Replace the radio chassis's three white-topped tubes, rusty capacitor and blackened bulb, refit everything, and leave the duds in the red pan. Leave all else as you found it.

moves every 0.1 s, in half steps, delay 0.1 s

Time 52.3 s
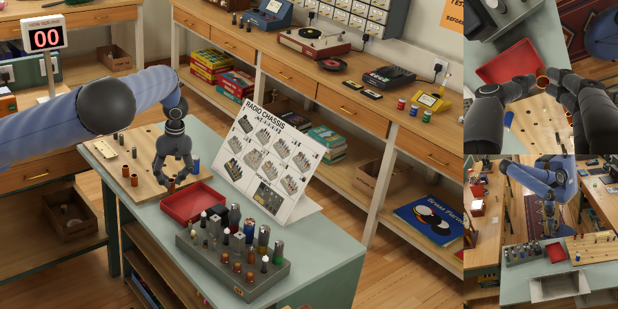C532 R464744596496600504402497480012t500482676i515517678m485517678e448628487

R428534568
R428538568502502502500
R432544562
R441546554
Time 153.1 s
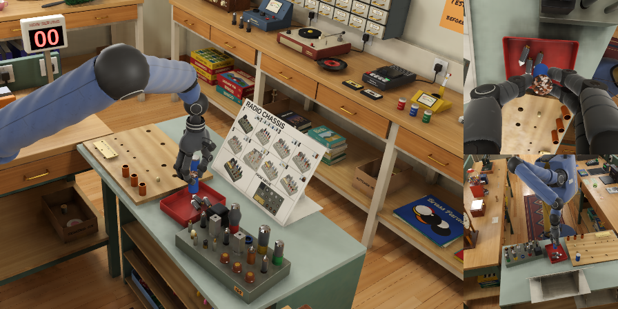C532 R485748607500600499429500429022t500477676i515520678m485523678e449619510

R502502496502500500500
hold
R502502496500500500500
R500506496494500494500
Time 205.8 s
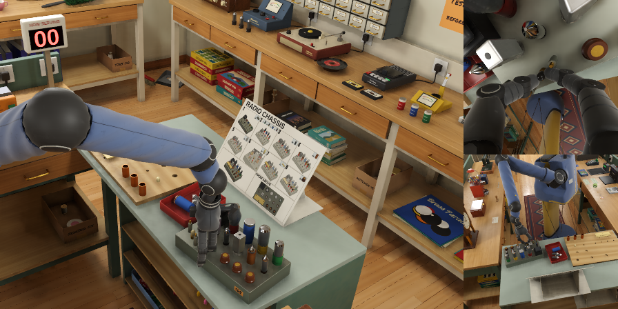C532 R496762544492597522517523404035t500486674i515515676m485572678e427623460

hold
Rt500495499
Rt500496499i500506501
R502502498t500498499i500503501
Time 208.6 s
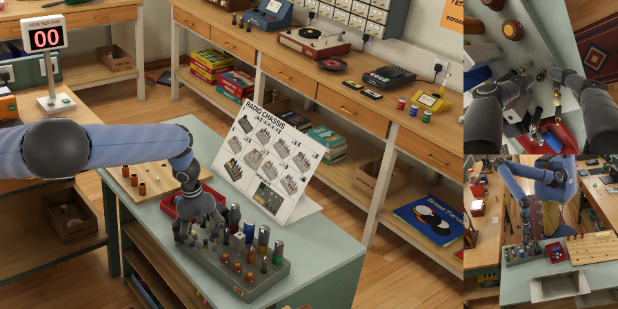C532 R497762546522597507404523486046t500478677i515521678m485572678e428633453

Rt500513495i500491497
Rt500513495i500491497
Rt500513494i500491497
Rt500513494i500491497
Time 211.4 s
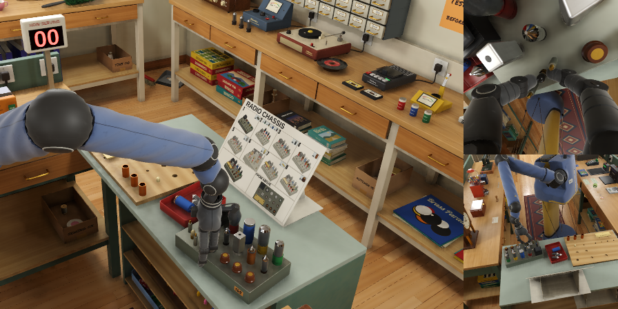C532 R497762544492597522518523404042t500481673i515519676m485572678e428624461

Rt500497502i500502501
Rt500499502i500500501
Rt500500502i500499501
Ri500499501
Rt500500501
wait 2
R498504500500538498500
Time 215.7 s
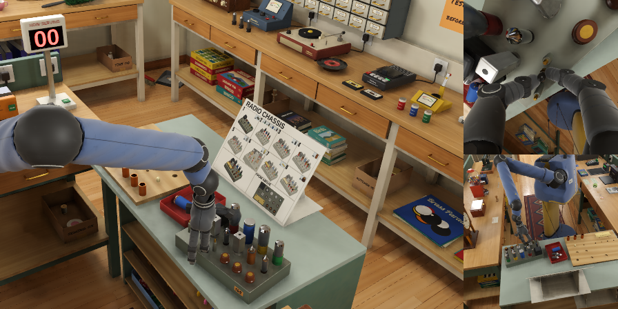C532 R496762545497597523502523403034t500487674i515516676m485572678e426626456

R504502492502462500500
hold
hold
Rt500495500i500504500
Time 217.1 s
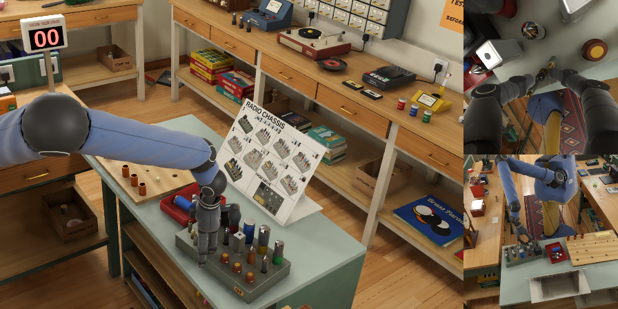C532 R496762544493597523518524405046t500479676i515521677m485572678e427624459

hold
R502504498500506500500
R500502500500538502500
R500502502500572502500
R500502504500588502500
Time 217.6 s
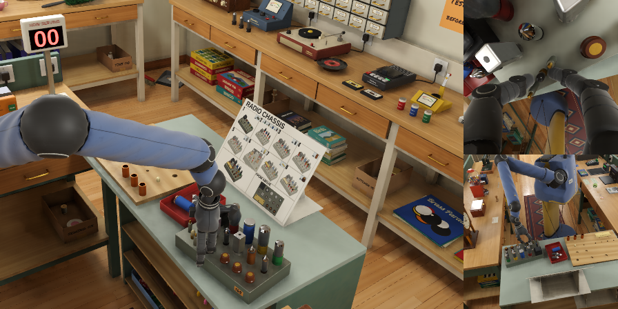C532 R496762544497597524498524403046t500478676i515521678m485572678e425627454

R500502506500590500500e496530472
R502504506498588500500
R504504506500586500500
R504504504500588500500
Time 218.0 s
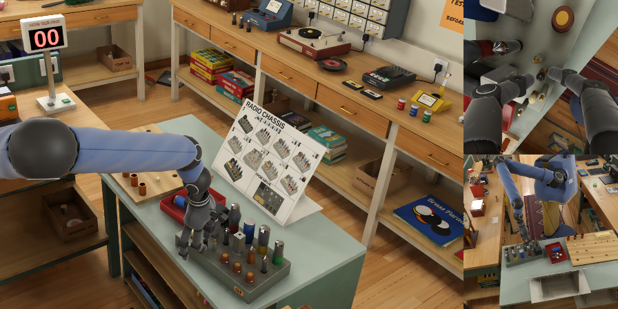C532 R496762546512597520438523425045t500479676i515521678m485572678e424633448

R506504502500588502500t500497501e526506526
R506504504498584502500t500499501
R506504502498568500500
R504504500498536500500t500501500
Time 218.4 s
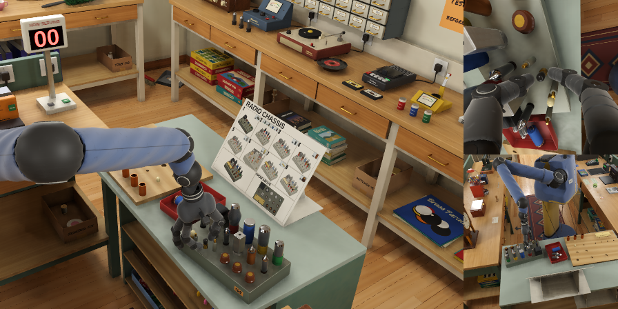C532 R497762546521597510405523477047t500477677i515521678m485572678e428634452

hold
hold
hold
hold
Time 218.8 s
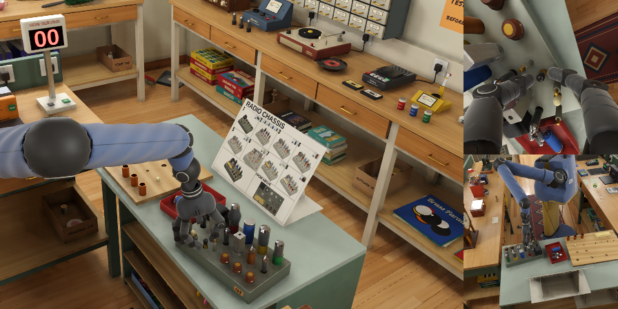C532 R497762546522597507404523486046t500478677i515521678m485572678e429633453

Rt500506501i500496501
Rt500513495i500491497
Rt500513495
Rt500513494i500491497
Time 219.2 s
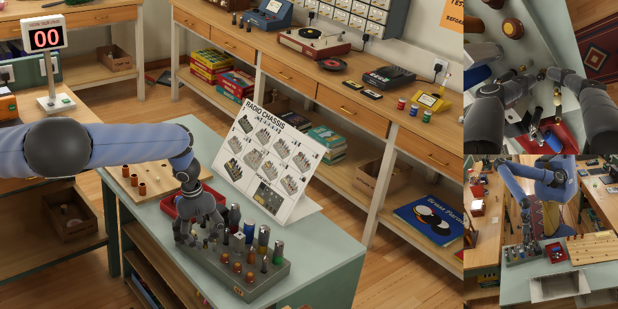C532 R497762546522597507404523486036t500485676i515516677m485572678e429633453

Rt500513494i500491497
Rt500513494
Ri500491496
Rt500512494
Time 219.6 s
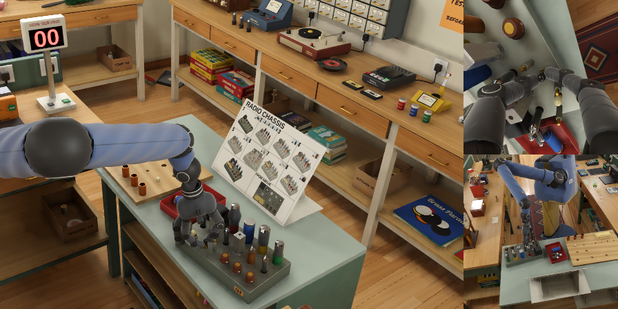C532 R497762547522597507404523486034t500487675i515515676m485572678e429633453

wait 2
R496502494502464500500e493504490
R495502492502426500500
R495500490500414498500
R497500490500414498500e488490495
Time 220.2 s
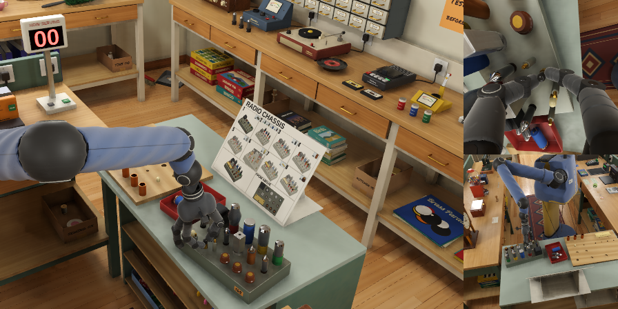C532 R497762546518597514414523454034t500487675i515515676m485572678e425633449

R499502490500412500500e496490504
R501502490502410500500
R503502488502410500500
R503502488500408500500
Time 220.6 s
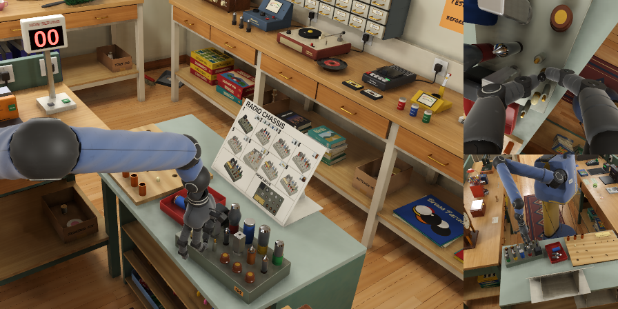C532 R496762545506597523461523411033t500488674i515516676m485572678e424630451

R505502490500406500500e525462558
R507502490500420500500e525468556
R504502492502458500500
R504502494502488500500
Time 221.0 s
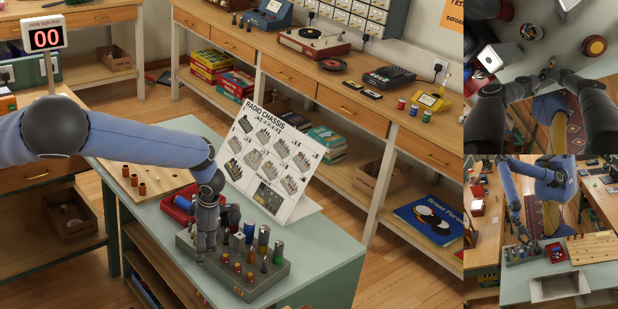C532 R496762544492597522520523405033t500489674i515516676m485572678e428624460

hold
hold
R502498494
R502496494
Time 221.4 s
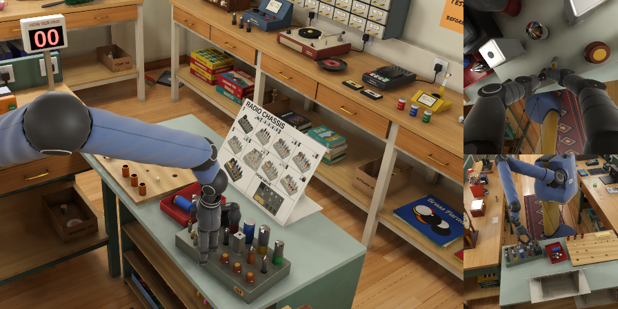C532 R496762544492597523522524405033t500489674i515516676m485572678e428624460

R504492494
R502492496
R502490498
R502488498
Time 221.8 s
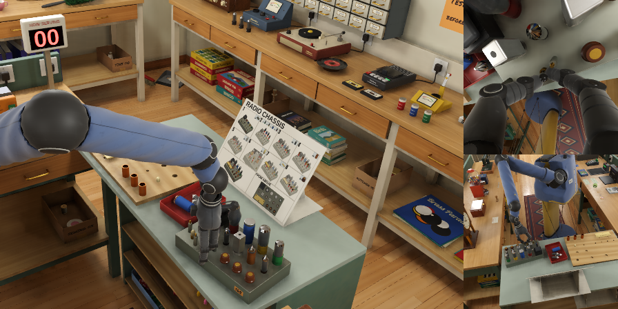C532 R496759544492597522521524405029t500493672i515517676m485572678e426623459

R502492498
hold
hold
hold
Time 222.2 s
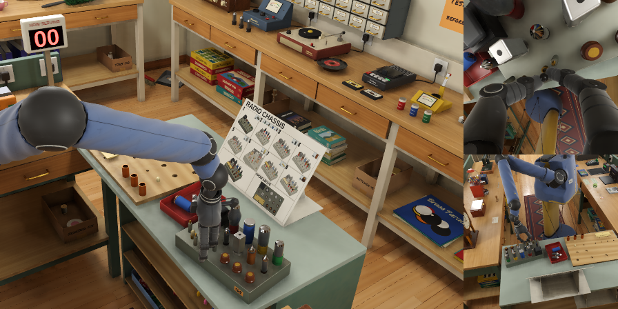C532 R496757544492597522521524405029t500493672i515517677m485572678e426622460

R500482498
R498458504498500500500
R486446527492496498500
R472448556488494497500
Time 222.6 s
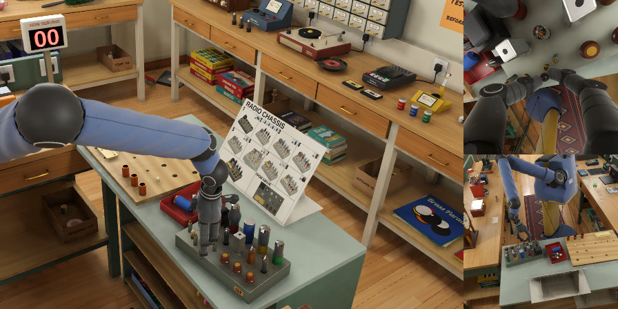C532 R496751545493597521522522405030t500493672i515519677m485572678e423616462

R463468582484492495500
R458490594482492495500e537472586
R456508597480492495500
R458516598480492493500
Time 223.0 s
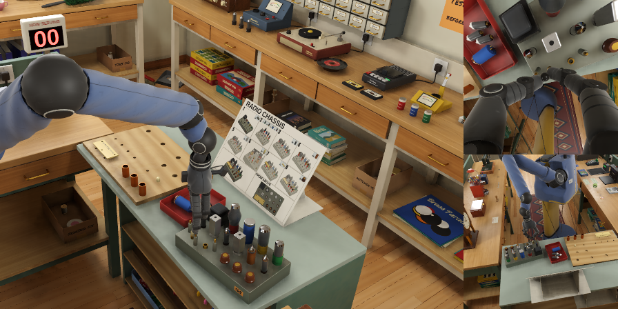C532 R487745563496600508528509404031t500493672i515519677m485572678e429609479

R454524599482492493500
R452530597484492493500
R456540590484492493500
R463548576486492493500
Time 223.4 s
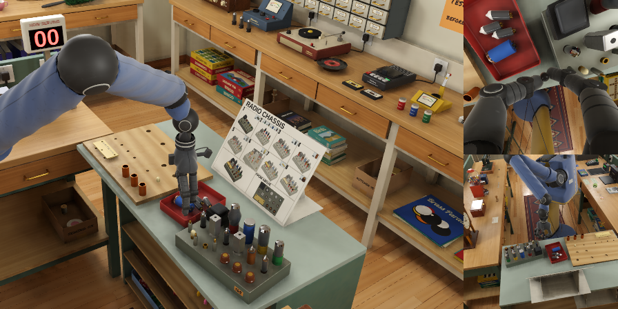C532 R477750585502600494533494406031t500493672i515519677m485572678e440609502

R477550551490496495500
R488544525496498498500
R496528508
hold
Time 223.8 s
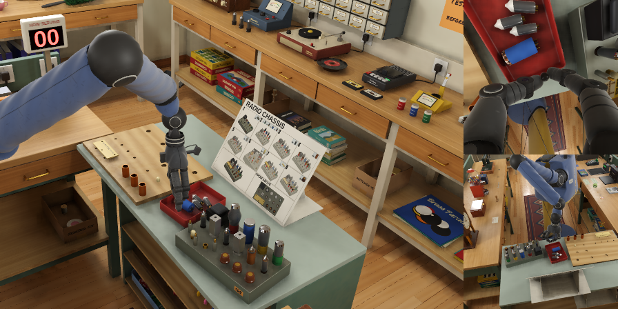C532 R472759595505599487536486408031t500493672i515519677m485572678e446613514

hold
hold
hold
hold
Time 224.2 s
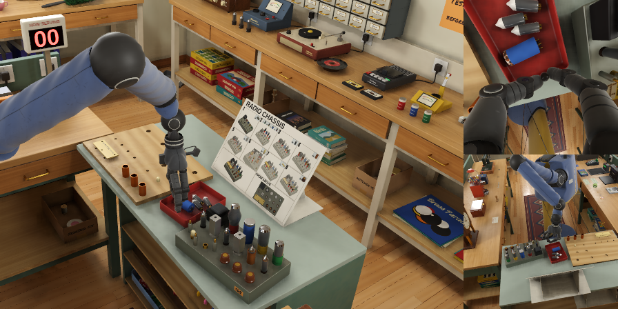C532 R471759595505599488536487408031t500493672i515519677m485572678e446614514

R502502496
hold
hold
hold
R504508496500494500500
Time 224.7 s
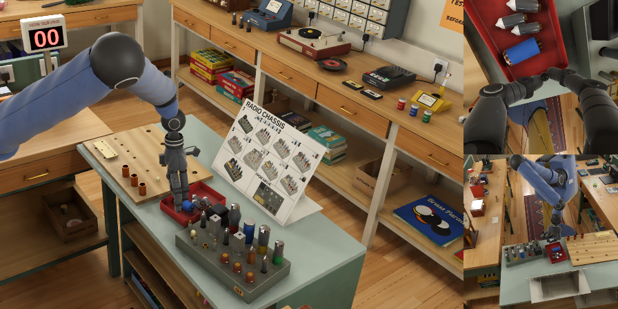C532 R471759595505599488536487408031t500493672i515519677m485572678e446613513

R506514496500486500500
R506522496500478500500
R506526496500472500500
R508528495500470500500
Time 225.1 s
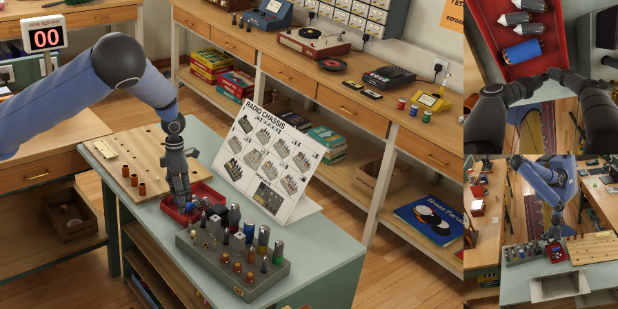C532 R473763595507599488550486414031t500493672i515519677m485572678e447614515

R508528493500470500500
R510528495500468500500
R508528493500468500500
R508528495500472500500
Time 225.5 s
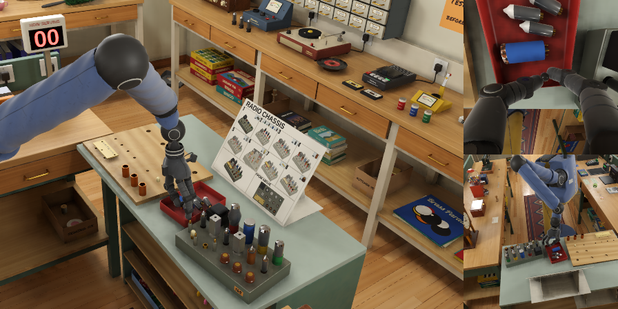C532 R474769594509599490569486429031t500493672i515519677m485572678e448615516

R506526494500476500500
R506528496500484500500
R502528496502492500500
R500520496
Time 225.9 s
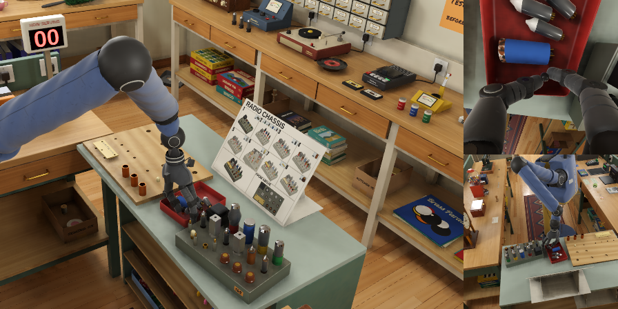C532 R475774593510599491577486438031t500493672i515519677m485572678e450618517

hold
hold
hold
hold
Rt500496499i500504500
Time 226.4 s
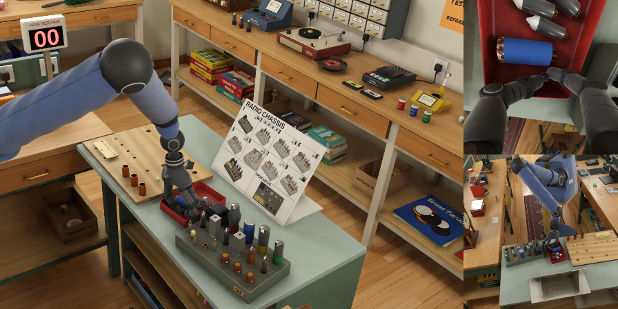C532 R475775593511599491578486438031t500493672i515519677m485572678e450618517

Ri500505500
Rt500496499
Rt500494500
Rt500492503i500499500
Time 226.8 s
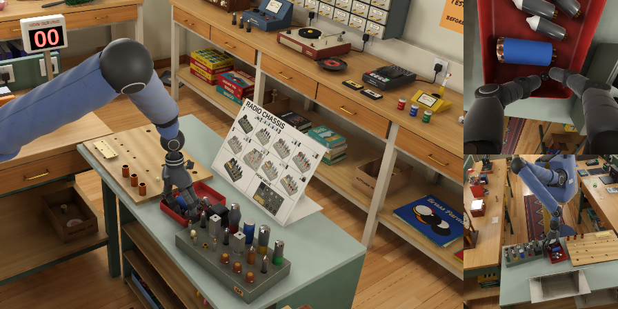C532 R475775593511599491577486438038t500487671i515524677m485572678e450618517

Rt500493504i500497501
hold
Rt500497503
Rt500498502
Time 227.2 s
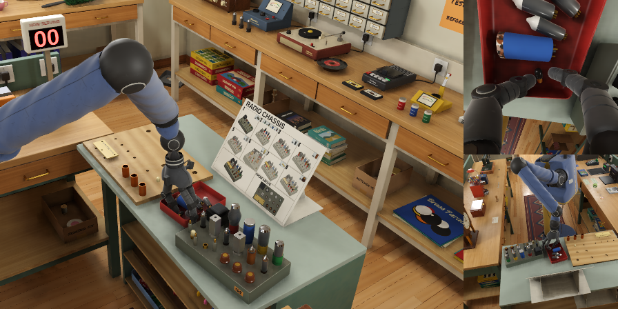C532 R475775593511599491577486438044t500480675i515521678m485572678e450618517

hold
Rt500498501
Rt500497502
Rt500496502
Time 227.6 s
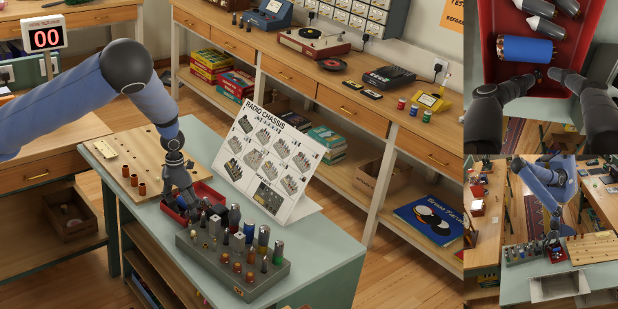C532 R475775593511599491577486438045t500479676i515521678m485572678e450618517

R502504498t500495502
Rt500495501
hold
Rt500496500
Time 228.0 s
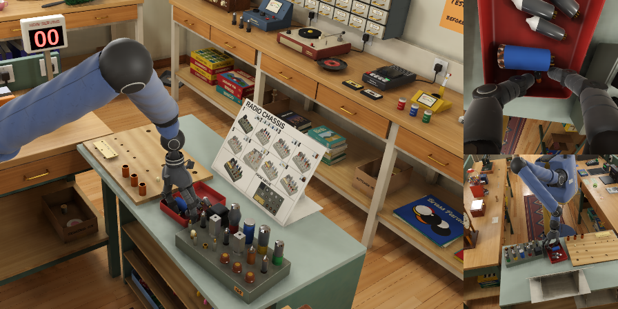C532 R475775593511599492577486438047t500477677i515521678m485572678e450618517

Rt500497500
Rt500499500
Rt500501500
Rt500502500
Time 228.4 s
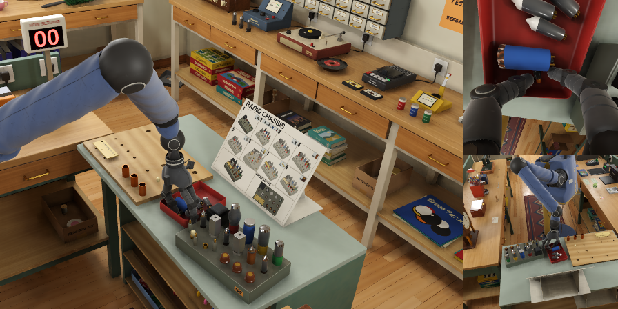C532 R475775593510599492577487438047t500477676i515521678m485572678e450618517

Rt500503500
Rt500503500
Rt500503501
Rt500501501
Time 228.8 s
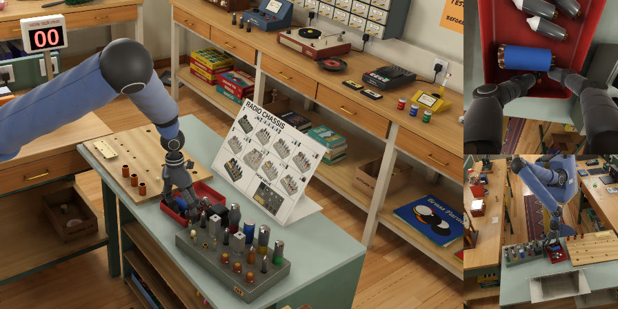C532 R475775593510599492577487438044t500480676i515521678m485572678e450618517

Rt500498501
Rt500495501
R504498498t500493500
R504482498
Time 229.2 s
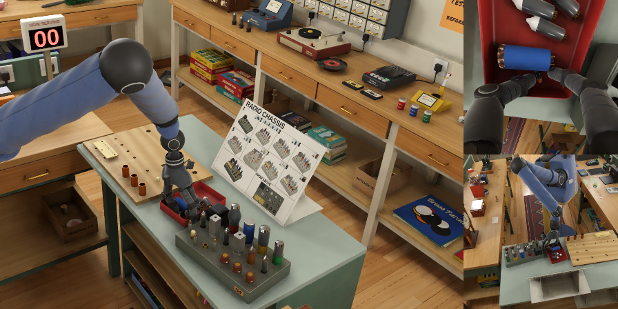C532 R475774593510599492577487438047t500477677i515521678m485572678e450618517

R498464504500502500500t500497499
R487454523502512502500t500502500
R475458545502522502500t500503500
R466476566504528502500t500503500
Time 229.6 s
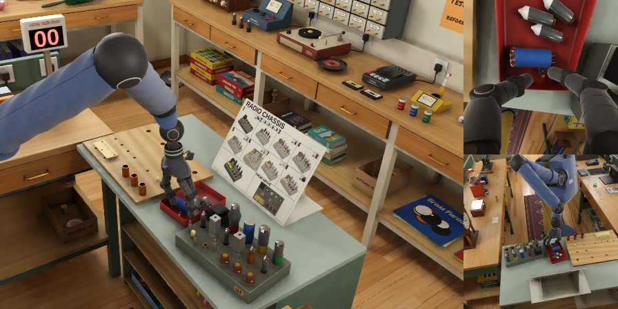C532 R472765599509599492572488432048t500476677i515521678m485572678e448614517

R459492578506532504500
R457498582508534504500
R455498581508536504500
R451500579508536502500
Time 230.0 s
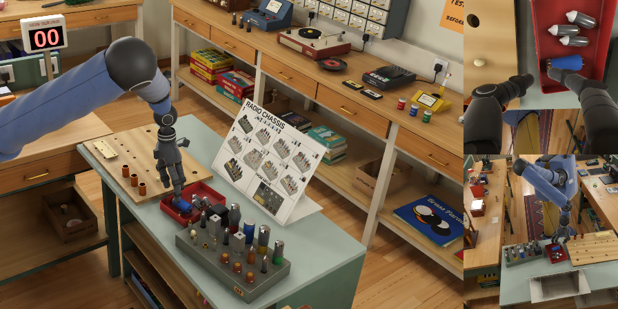C532 R462763617505600495552493415046t500478677i515521678m485572678e453621525

R451502577508534502500
R453504573508532502500
R462504564508528502500
R473502548508522500500
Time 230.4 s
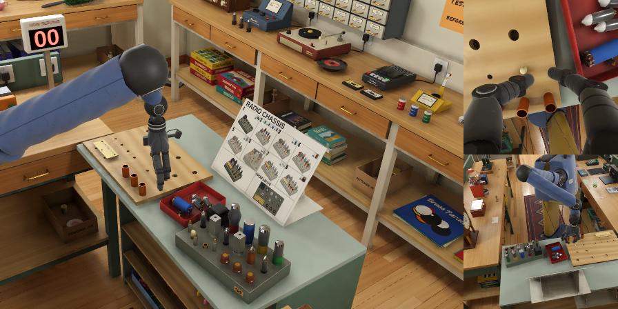C532 R452763633503600498530497405046t500478677i515521678m485572678e458628534

R482500531506514500500
R493500514
R500502500
hold
